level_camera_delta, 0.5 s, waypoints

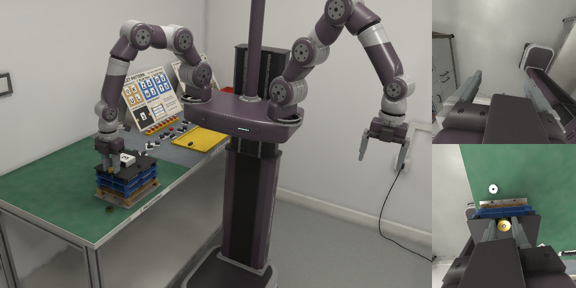R -356 673 1177, 0 100 0, -93 0 37, 33. L 509 494 966, 0 100 0, -88 0 48, 94. Base. Camera 817, 2 43 90, 100 -4 0

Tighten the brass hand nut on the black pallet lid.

R500500500500500500488 B500500500
